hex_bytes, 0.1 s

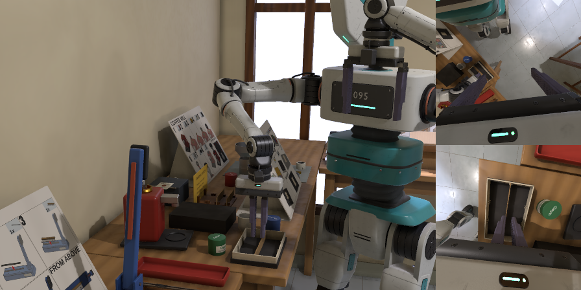R 120 601 1420, 0 100 0, -97 0 25, 16. L 389 225 1306, 0 100 0, 71 0 -70, 128. Base. Camera 1457, 0 23 97, 100 -1 0

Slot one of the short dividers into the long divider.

73D8B97C27FC8097FED68800800800800800800000800800800
